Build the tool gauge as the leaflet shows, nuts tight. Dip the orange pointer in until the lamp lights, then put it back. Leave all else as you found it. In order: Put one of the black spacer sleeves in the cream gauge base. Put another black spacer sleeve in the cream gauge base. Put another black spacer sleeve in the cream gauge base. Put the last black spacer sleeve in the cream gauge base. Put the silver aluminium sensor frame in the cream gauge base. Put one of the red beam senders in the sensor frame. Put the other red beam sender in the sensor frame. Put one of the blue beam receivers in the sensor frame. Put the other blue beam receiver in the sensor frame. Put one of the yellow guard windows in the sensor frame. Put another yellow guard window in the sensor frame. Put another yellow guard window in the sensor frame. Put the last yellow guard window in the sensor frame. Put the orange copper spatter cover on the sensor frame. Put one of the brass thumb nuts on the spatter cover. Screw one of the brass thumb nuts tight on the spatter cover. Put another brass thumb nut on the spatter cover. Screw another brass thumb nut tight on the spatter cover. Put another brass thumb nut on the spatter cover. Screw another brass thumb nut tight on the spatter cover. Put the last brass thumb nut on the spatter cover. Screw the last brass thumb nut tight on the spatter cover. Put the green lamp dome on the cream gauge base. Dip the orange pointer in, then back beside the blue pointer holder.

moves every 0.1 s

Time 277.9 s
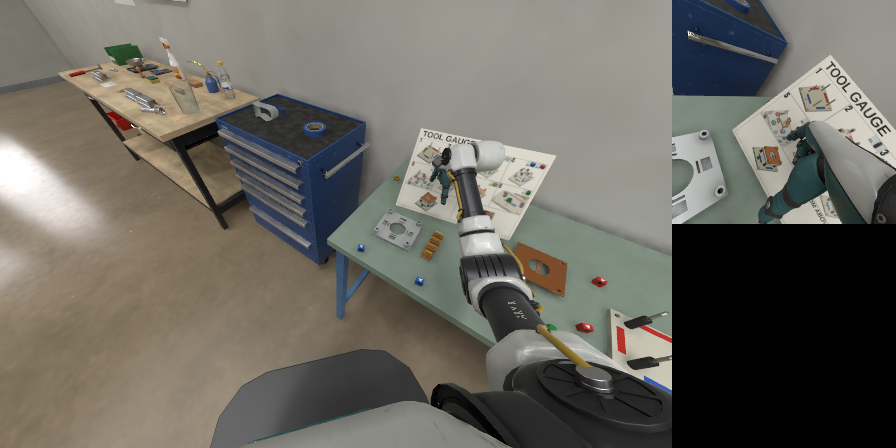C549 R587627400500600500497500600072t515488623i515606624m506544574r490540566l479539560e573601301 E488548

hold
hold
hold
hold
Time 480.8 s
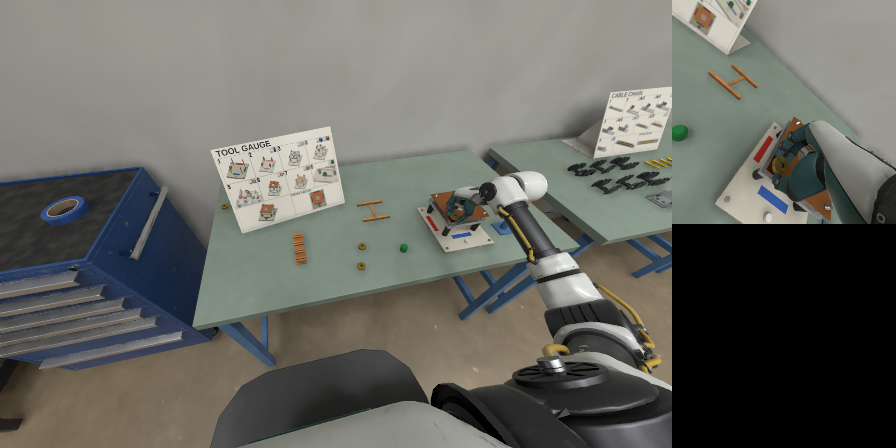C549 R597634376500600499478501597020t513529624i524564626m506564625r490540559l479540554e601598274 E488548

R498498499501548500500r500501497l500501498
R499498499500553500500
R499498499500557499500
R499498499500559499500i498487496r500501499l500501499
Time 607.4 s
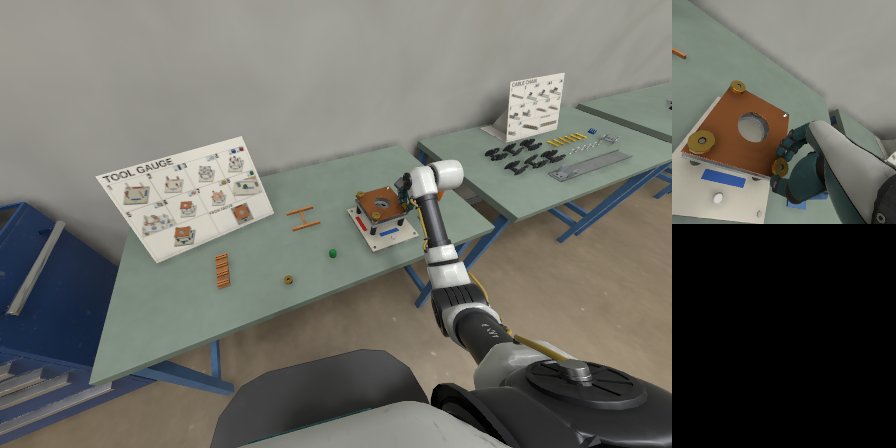C549 R559634389501600500475501597027t515525624i524568625m506567625r490542559l478541553e563614292 E488548

R500498499500445501500m500501500r500500503l500500502
R500498499500445501500
R500498499500451501500r500500502
R500498499499458501500r500500502l501500502
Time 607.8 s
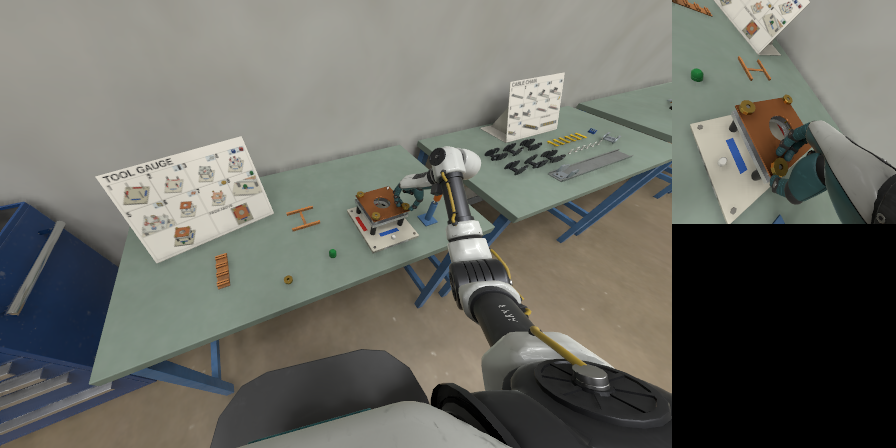C549 R559634389501600501416500554028t515525624i524568625m506568625r490542562l478540555e569603302 E488548

R499498499499462500500
R499497498500469500500r500499501
R499497497500483500500r500499501l500500501
R499497497500494500500l500499501
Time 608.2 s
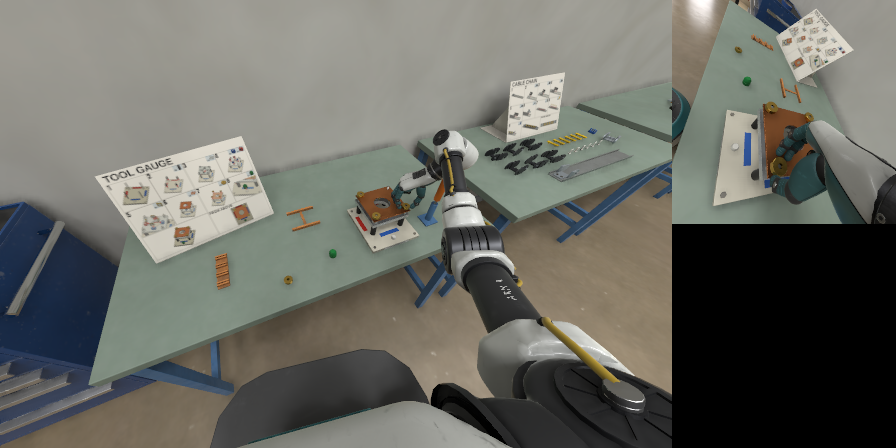C549 R559634389500600500401500515029t515524624i524568625m506568625r490541564l478540557e564590312 E488548

R499497498500499500500t500501500
hold
Rl501500501
Ri499496500m500498501r500500502l501500502
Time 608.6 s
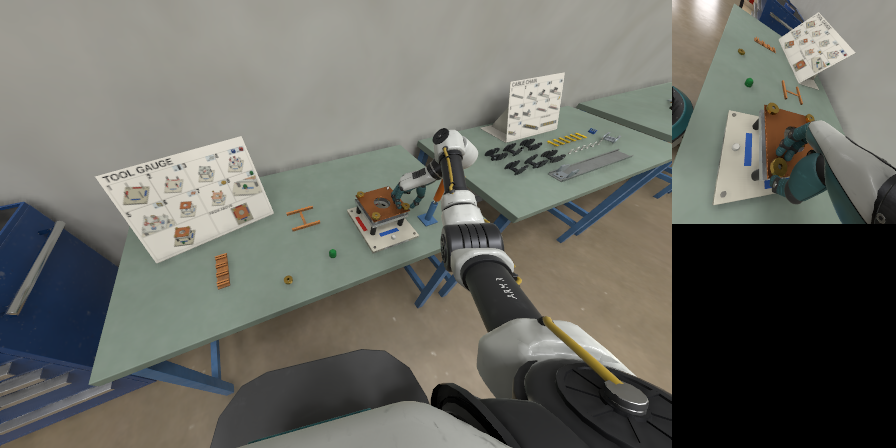C549 R559634389500600500401500514028t515525624i524568625m506568625r490541564l478539558e563590312 E488548

R499499498500501500500i499495500m500496501
R500500498i500495500m500496500
R500501498500502500500i500495500m500494500
Ri500499500m500494500
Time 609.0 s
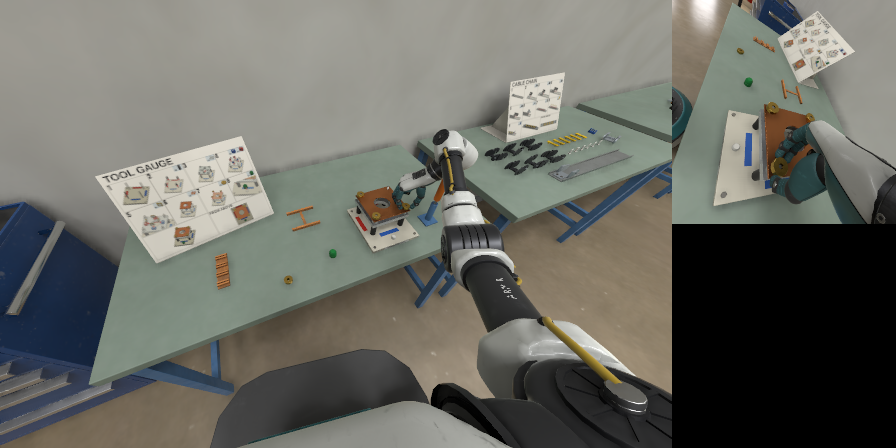C549 R559634389500600500401500516024t515524624i524563626m506564625r490541566l479539560e564590312 E488548

R500499498500503499500i500498500m500499500
R500499498500504499500t500508498i499495498m500498498r500500499l500500499
R500499498500515500500t501516496i499491497m500494496r500500497l500500497
R500499499500529500500t502521494i498489496m499491496
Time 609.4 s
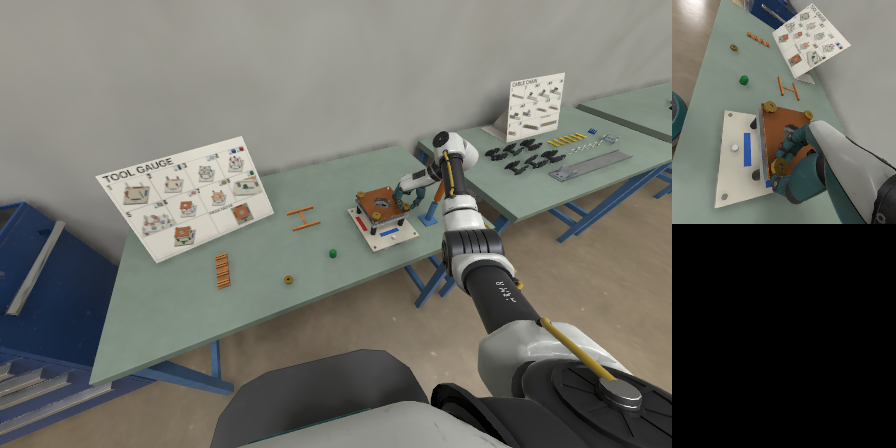C549 R559634389500600500403500525021t515526624i524562625m506563625r490541565l479539558e565594309 E488548

R500498498501538500500r500500497l501500497
R499498498501544500500i498489497m500491497r500500497
R499498499500549500500r500500497l500500498
R499498499500554500500t504518495i498488496m500490496r500500497l500500498
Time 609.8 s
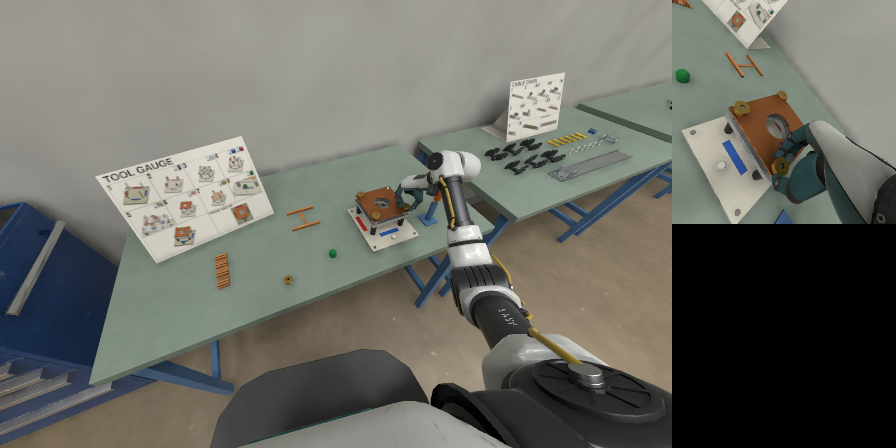C549 R559634389500600500427500569020t514528624i524562626m506563625r490540562l479540556e569607297 E488548

R498499498500558500500
R498498498501559500500r500501497l500501498
R499498498500560499500
R499498498500560499500
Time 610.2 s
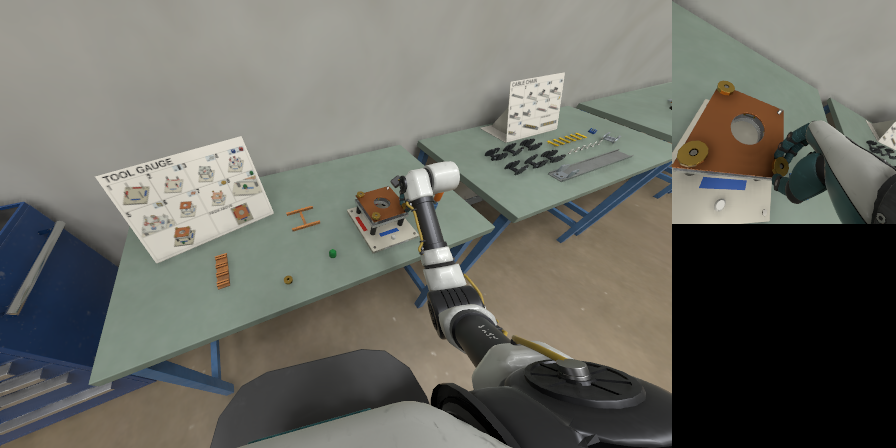C549 R559634389499600500509500600019t514528624i525561626m506563625r490541558l479540553e557617291 E488548

R498498498500560499500t505518495r499501498l500501498
R498498498500560499500
R498499498499559499500
R498498499499558499500
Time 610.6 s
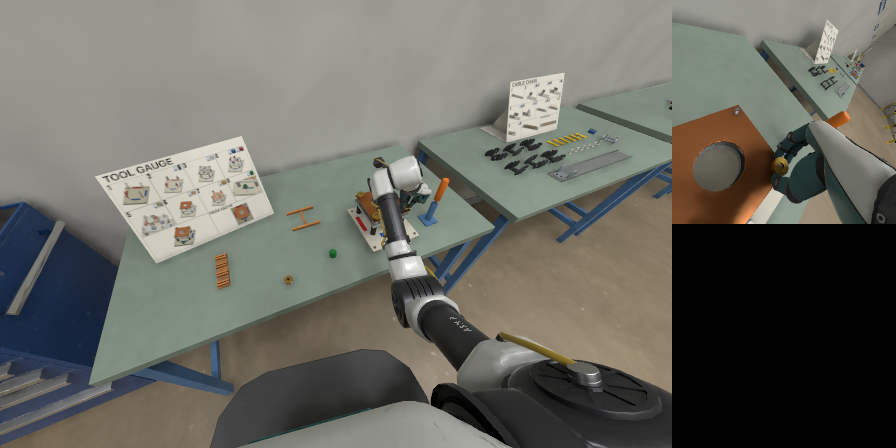C549 R560634389499600500579500561019t515528624i525562626m506562625r490542556l478541551e539614298 E488548

R497498499499557499500
R497498499500546499500
R497498498500525499500
hold
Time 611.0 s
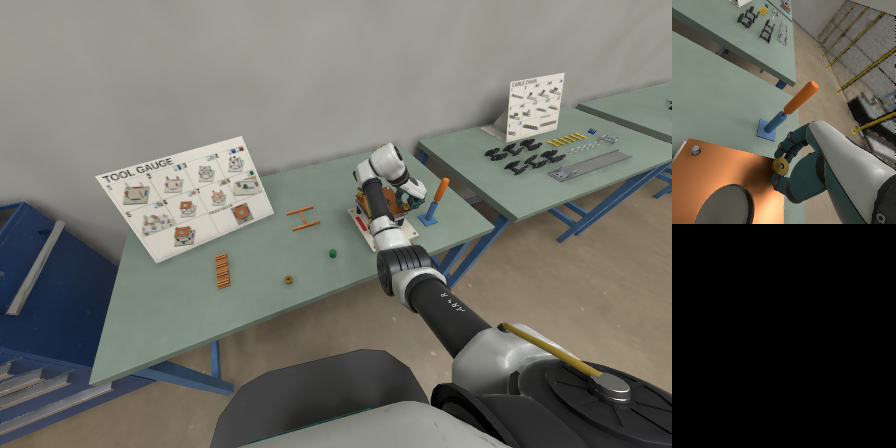C549 R560634389501600501600499504019t514528624i525561625m506562625r490542556l478541551e533602308 E488548

hold
hold
R497497499499497500500t503510498i498493498m500495498r500501500
R497496499499491500500t500501500i500499500m500499500r500500499
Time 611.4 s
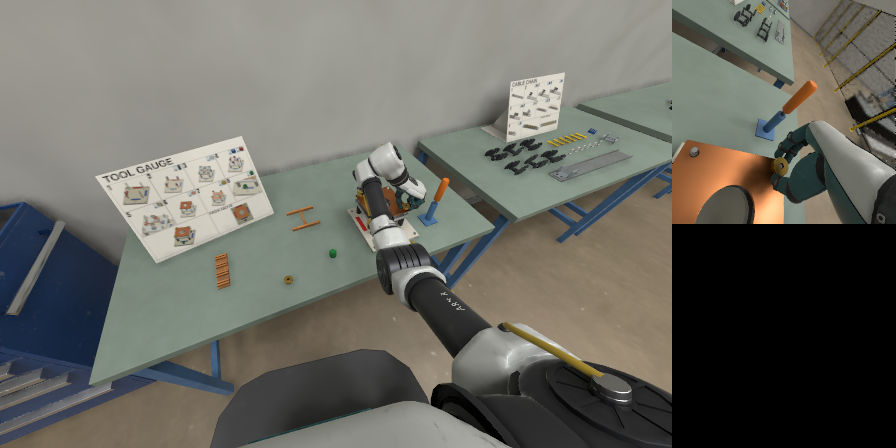C549 R560634389501600500600499505020t515527624i525562626m506563625r490542556l478541551e532602308 E488548

R497497499500473501500t500498500i500502500m500502500r500499500
R498497499500455501500t500496500i500503500m500503500r500499500
R498497499500444500500m500502499
R499497499500442500500t500499500r500501500
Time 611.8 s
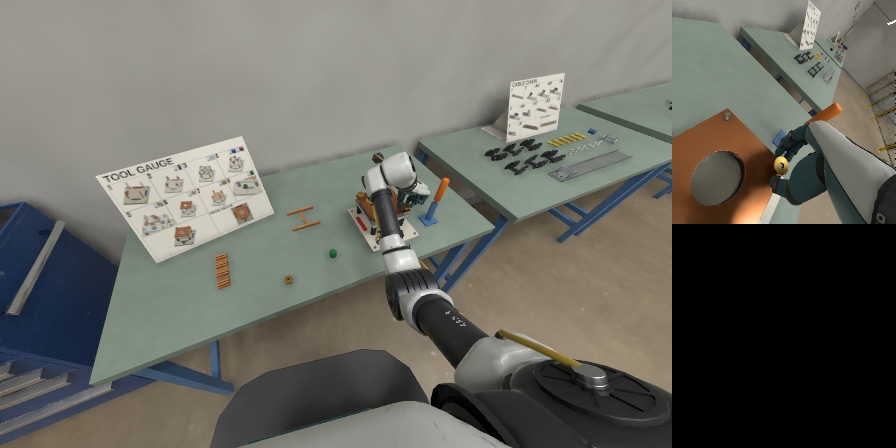C549 R560634389500600500584500555027t515524624i525566626m506566625r490541556l478541551e538612299 E488548

R499498499500441500500t500501500
R499498499500441500500
R499498499500441500500
R499498499500441500500
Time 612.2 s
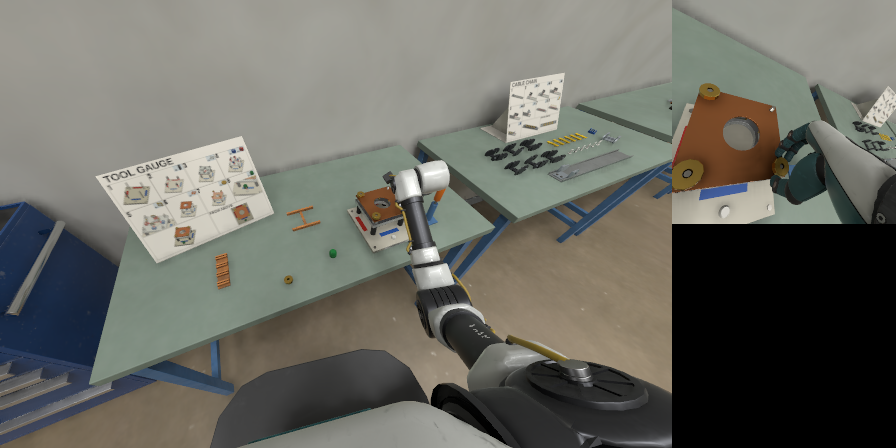C549 R559634389501600499517501599027t515525624i525566626m506567625r490542556l478541551e554617292 E488548

R500498499500442501500
R500498499500443501500i500503499m500501500r500499502l500499501
R500498499500445501500i499503499m500502500r500499504l500499503
R500498499500445501500i499502500l501498506
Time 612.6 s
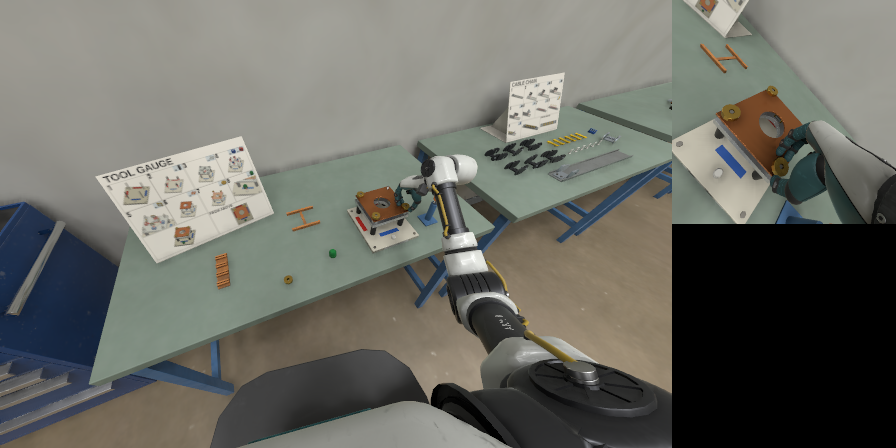C549 R559634389502600500433501574028t515525624i524568625m506568625r490541559l478540553e568609295 E488548

R500497499499450501500
R500497499499457501500r500500502l500499504
R499498498500462501500r500500502l500500502
R499497498500469501500r500500502l500500502
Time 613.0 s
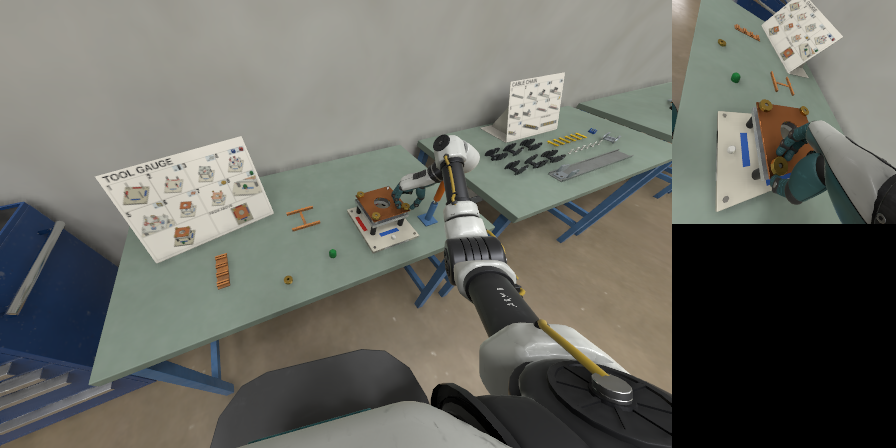C549 R559634389500600500403500524029t515525624i524568626m506568625r490541562l478539558e566595308 E488548

R499497498500483500500r500500502
R498497498500494500500r500500502
Rr500500502l501500501
Rt500501500r500500502
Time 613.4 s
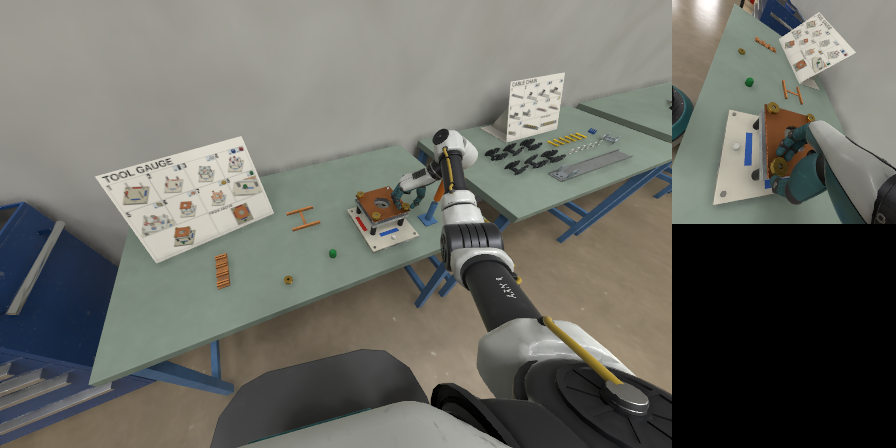C549 R559634389500600500401500514029t515525624i524568626m506568625r490541564l479539559e563590313 E488548

Rt500503500i500495500m500497500r500499502
R499498498500501499500t500505500i500494500m500496500
R499499498500502499500t500499500i500494499m500496500
R499499498500502500500t500499500i500496500m500496501
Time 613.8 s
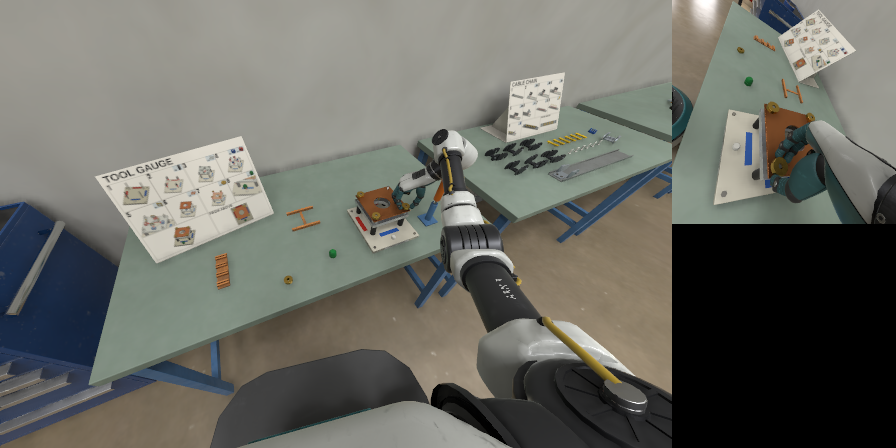C549 R559634389501600500401501515024t515525625i524563626m506564625r490540566l479539560e563590312 E488548

R500499498500502500500i500499500m500496501
R500498498500503500500m500495500
R500498498500504500500t501505499i499497499m500498499
R500499498500515500500t501512497i499493498m500495497r500501498l500500498
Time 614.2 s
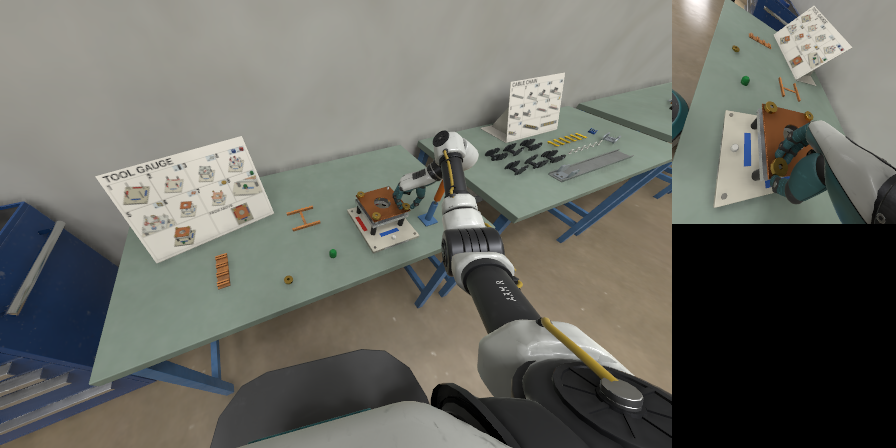C549 R559634389500600500402500521022t515525624i524563626m506563626r490540566l479539560e564592311 E488548

R500499498500529500500t502518495i498490497m500492496r500500497l500500497
R500498497501539500500t502520494i498488496m499490495r500500497l501500497
R500498498501546500500r500500497l501501497
R499498498500551500500t503518495r500500497
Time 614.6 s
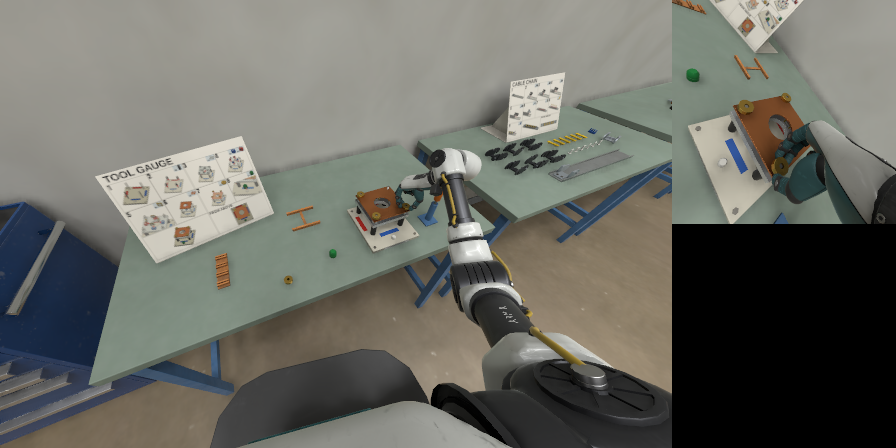C549 R559634389500600500429500570019t513528624i524562626m505562625r490540562l479540556e570605299 E488548

R499498498500555500500m500490496r500500497l500500498
R499498498501557500500r500500497l500500498
R499498498501559499500
R499498498500560499500t504517495r500501497l500501498
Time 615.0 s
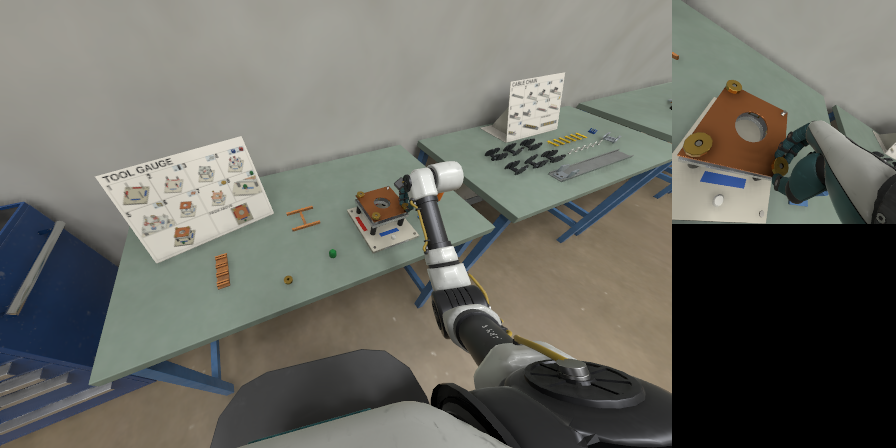C549 R559634389500600500500500600019t513528624i524562626m506563625r490540559l479540553e561616291 E488548

R499498498500561499500
R499498498500560499500
R498498498500560499500t504518495r499501499l500501499
R498498498499559499500
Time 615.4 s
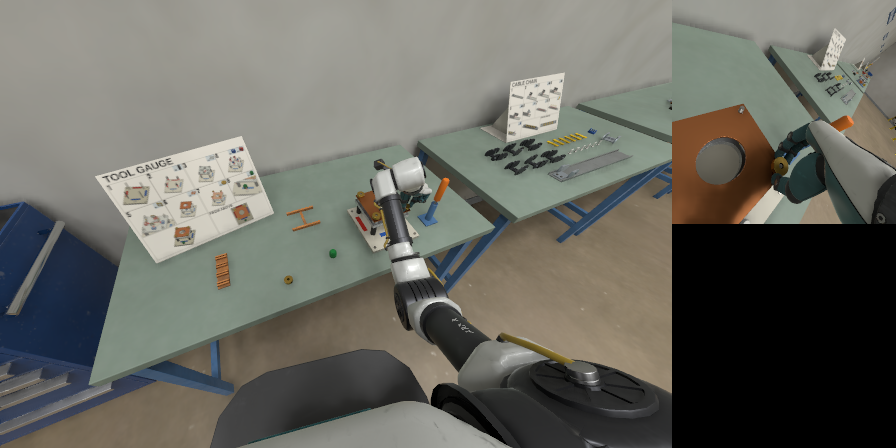C549 R560634389499600500575500567019t514528624i524562626m506562625r490541557l478541552e542616295 E488548

R498498498499558499500
R498498498500556499500r500502499
R498498498500544499500
R498498498499523499500
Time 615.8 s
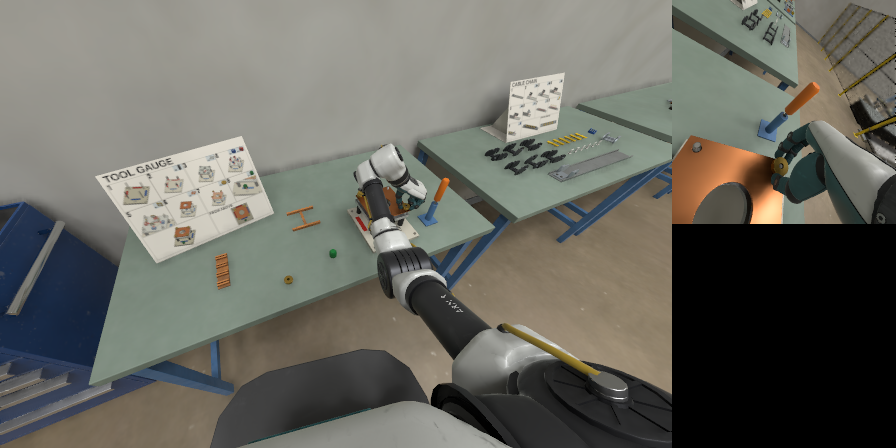C549 R560634389500600501600500505019t515528624i524562626m506562625r490543556l478541551e533603307 E488548

hold
hold
R498498499500500500500
hold
hold
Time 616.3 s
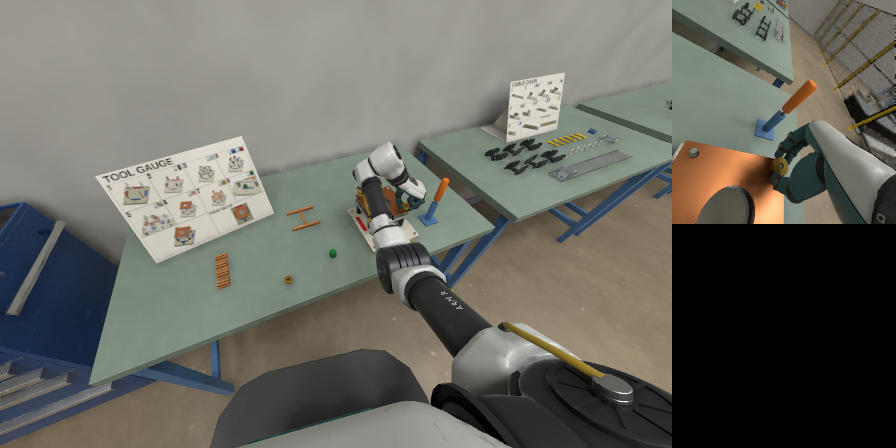C549 R560634389501600500600499503019t515528624i524562626m506562625r490543556l478541551e532601308 E488548

R498497499500497500500t502514496i498491497m500493497
R498496499500491500500t501505499i499497499m500498499
R498497499500473501500t500499500i500501500m500501500
R498497499500455501500t500497500i500503500m500503500
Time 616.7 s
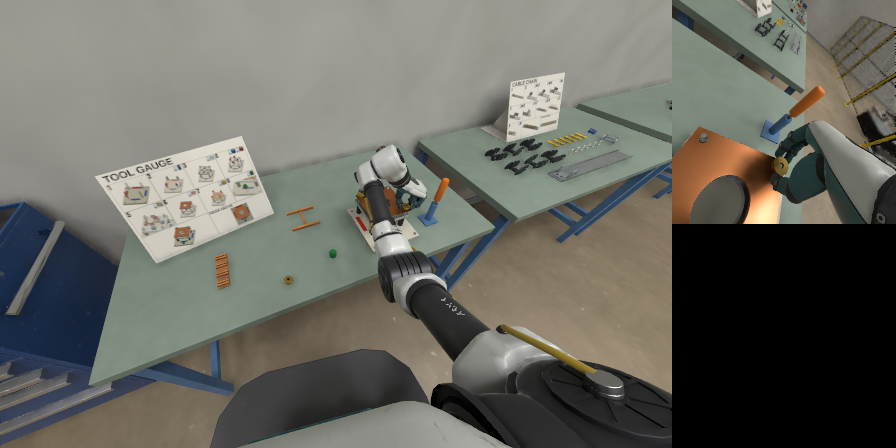C549 R560634388500600499596500527023t515527624i524565626m506564626r490543556l478541551e534605305 E488548

R499497498500445500500t500496500m500503500
R499497499501442500500i500501500
R499498499501441500500t500501500
R500498499500441500500t500501500
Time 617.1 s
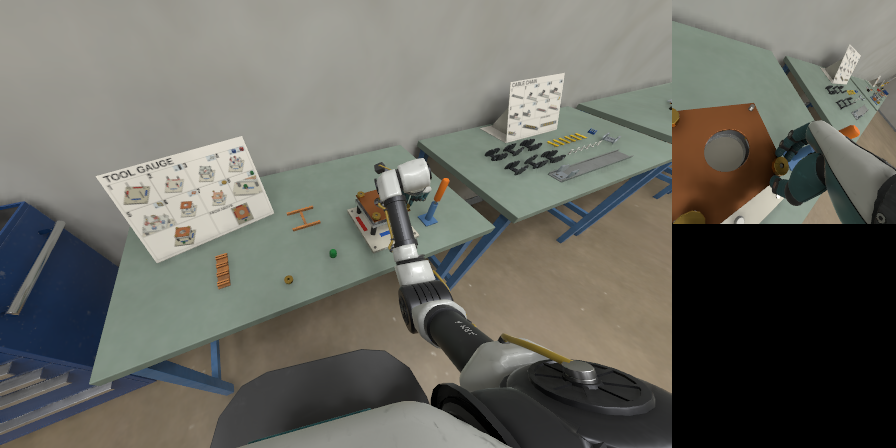C549 R559634389500600500555500584028t515524624i524566626m506567626r490543556l478541551e545617294 E488548

R500498499500441500500
R500498499500441500500i500502500m500501500r500499501l500500501
R499498498500442500500r500498504
R500498498500443501500r500499503l501498505
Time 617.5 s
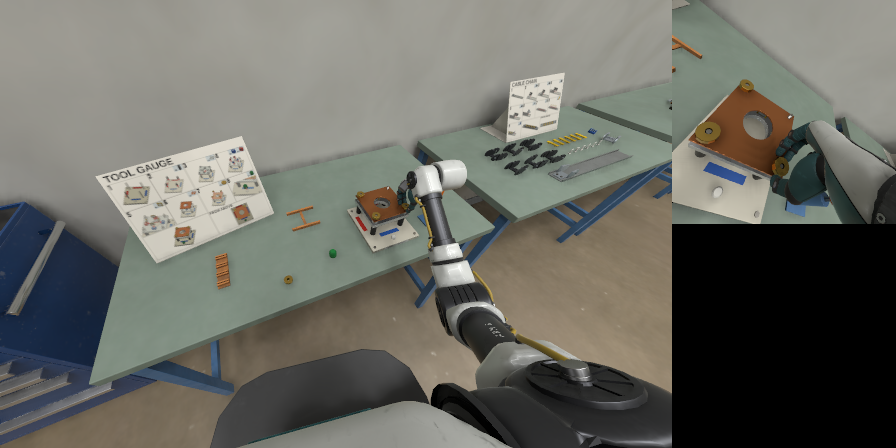C549 R559634389502600500465501594028t515525624i524568626m506568626r490542558l478541552e563614292 E488548

R500497499500445501500r500499506l500499503
R500497499500446501500i499500499r500499505l501498504
R500497499499451501500r500500504l501498503
R500497499499457501500r500500502l501499503
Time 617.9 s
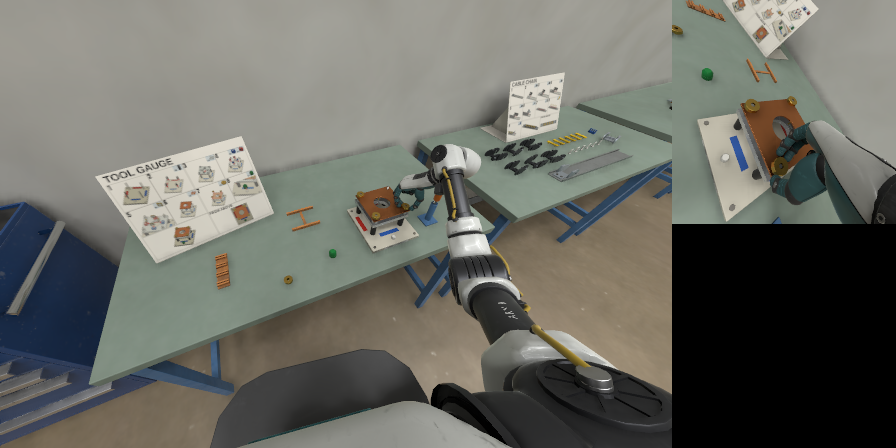C549 R559634389501600500412501548028t515525624i523568625m506568626r490541564l479538557e568603302 E488548

R500498499500462501500r500500502
R499498498500469500500
R499497498500483500500l500500501
hold
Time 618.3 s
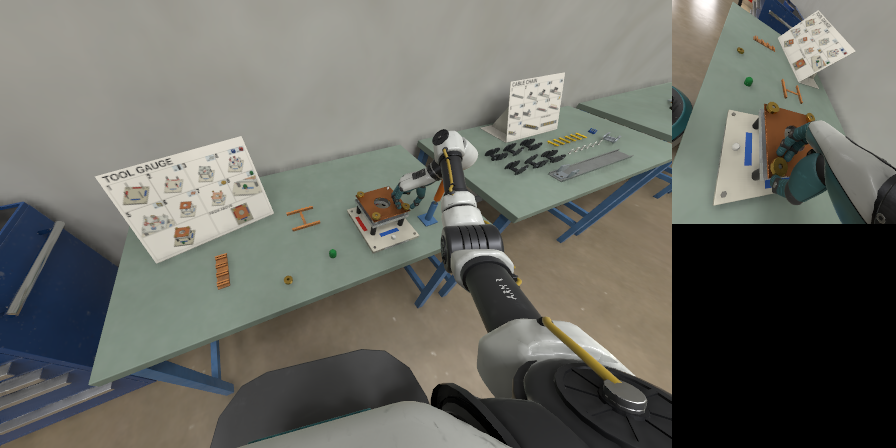C549 R559634389500600500401500515028t515525624i523568625m506568626r490541565l479539559e564590312 E488548

hold
hold
hold
R499499498t500502500i500498500m501495499
R499499498500501500500t500504500i500497500m501494499
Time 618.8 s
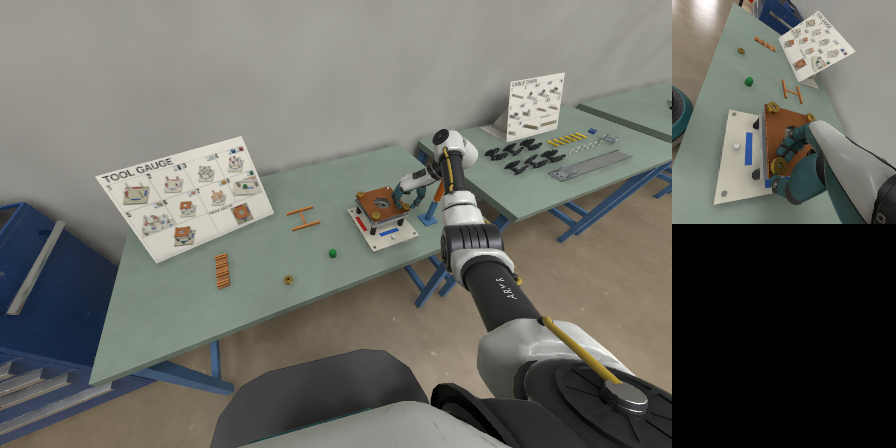C549 R559634389500600500401500515027t515525624i523568625m506567626r490541565l479539559e563590312 E488548

R499499498500502500500i500497501m500494500
R499498498500502500500t500499500i500497500m499500500
R499499498500503500500i500495500m500501500
R499499499500506500500i500494500
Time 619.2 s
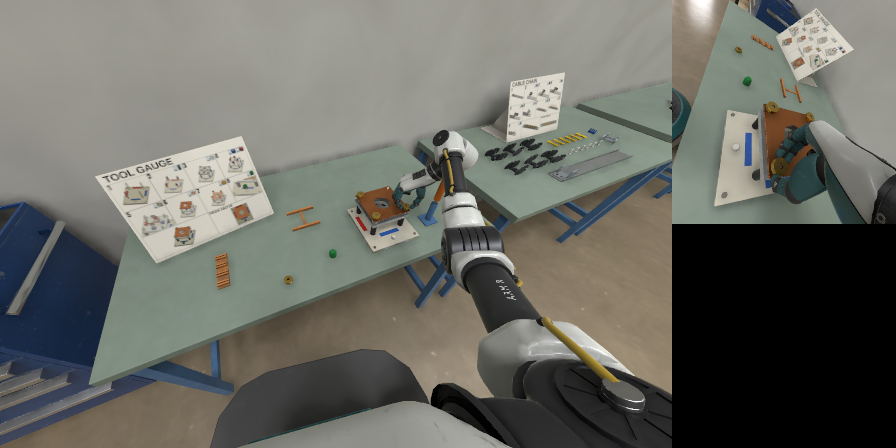C549 R559634389500600500402500518024t515525624i524564625m506564626r490541565l479539559e564591311 E488548

R500499499500518499500t500501500i500499500m500499500
R500498498500530499500t501508499i499498499m500496499r500500499l500501499
R500498497500538500500t501514497i499495497m500493497r500500497l501501498
R499498498501545500500t502518495i499491497m500491496l501500497
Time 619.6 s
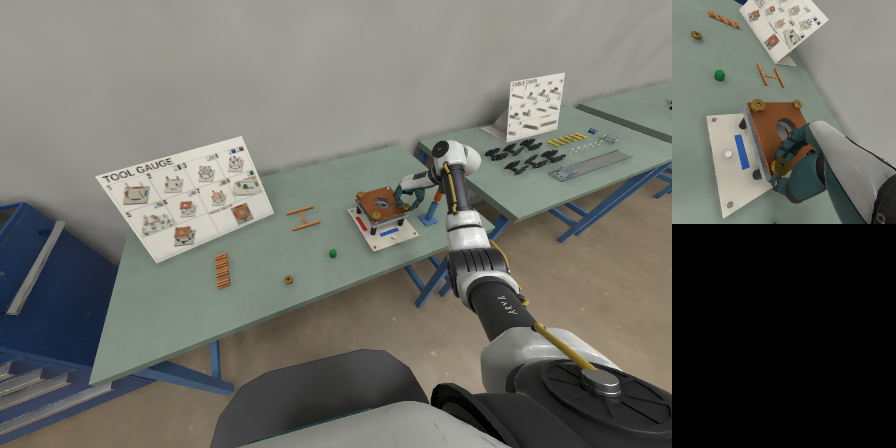C549 R559634389501600499414501551021t514527624i524563625m506564625r490541564l479539558e569602302 E488548

R499498499501551500500t502518495i499490497m499490496r500500497l501500497
R498498499501555500500i498490497r500500497
R498498499501557500500r500500497l500500498
R498498499500558500500t503517495r500500497l500500498
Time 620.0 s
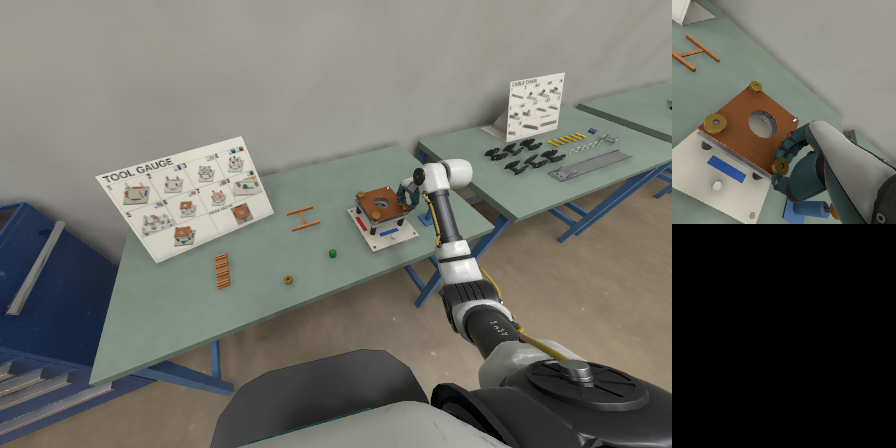C549 R559635389500600500472500596020t514528624i524563625m506563625r490541561l479539555e564614292 E488548

R499498499500559500500l500501498
R499498499500559499500r500501497l500501498
R499498498500560499500
R498498498500559499500
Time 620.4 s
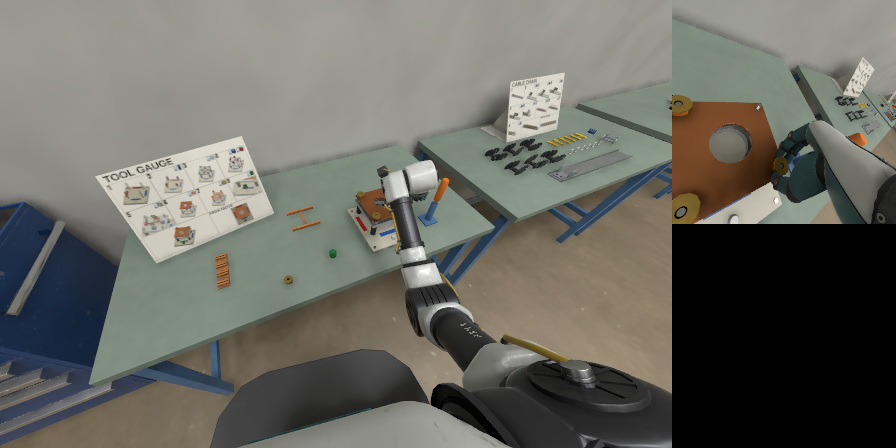C549 R560635389499600500552500586020t515528624i524563625m506563625r490541557l479540552e546617293 E488548

R498498499499560499500t502517495r499501499l500501499
R498498499499557499500
R498498499499556499500
R498498498500542499500
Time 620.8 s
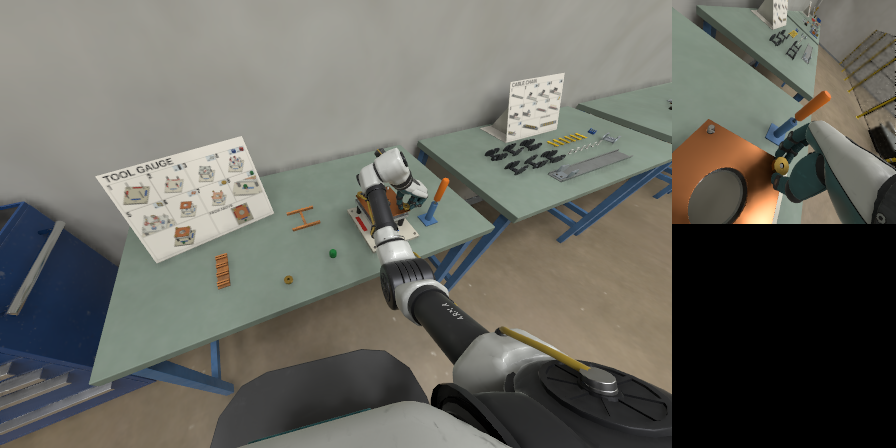C549 R560635389500600500598500522020t515528624i524563625m506563625r490542557l478541551e534606305 E488548

R498497498499521499500
hold
Rt501511497i499493498m500493497r500501499l500501499
hold
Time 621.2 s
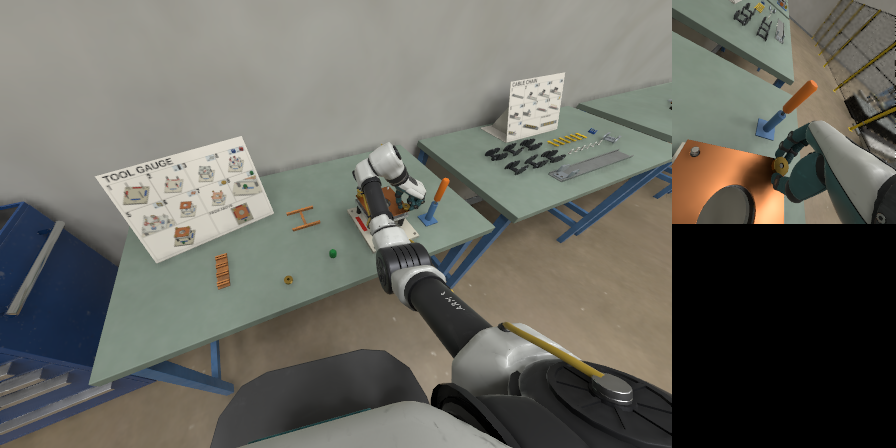C549 R560634388501600500600499504020t515528624i524563625m506563625r490543556l478542551e532602308 E488548

Rt501508498i499495498m500495498
R498497498500497500500t500502500i499498500m500498500l500499501
R498496499500490500500t500499500i500501500m500501500r500499501
R499497499500472501500t500497500i500503500m500503500
R499498499500456501500t500496499i500503499m500503499
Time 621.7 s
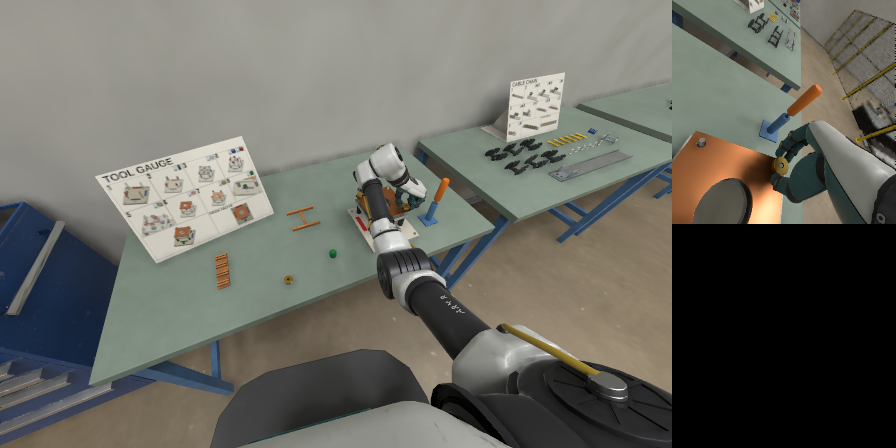C549 R559634389500600500598500521024t515527624i524566626m505566626r490542557l478541552e534605305 E488548

R500498498500447500500t500498500
R500498498500445499500i500501500
R500498499500445500500i500501500m500502500r500500502l501500501
R500498499500446500500i500501500l500500502
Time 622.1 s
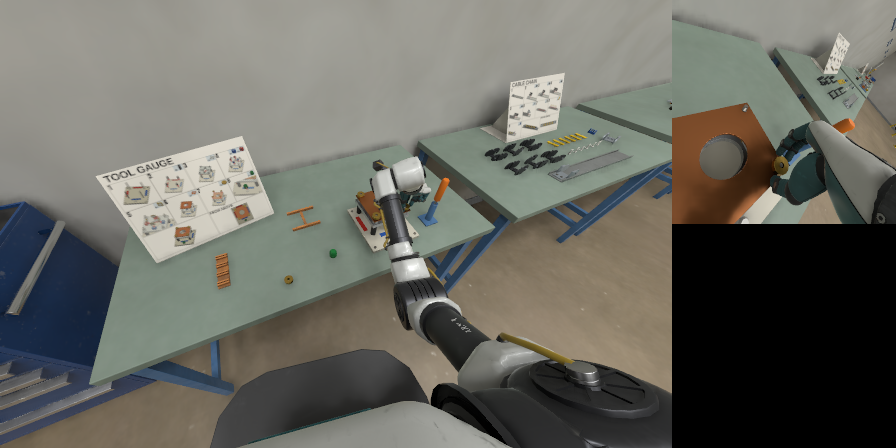C549 R560634389501600499556500583028t515525624i524568625m506568625r490542557l478541552e544616295 E488548

R499498499500446500500r500497503l500500503
R499498499500446501500m501500500r500497504l500500503
R499498499500445501500l501498505
R500498499500445501500r500501504l501498503
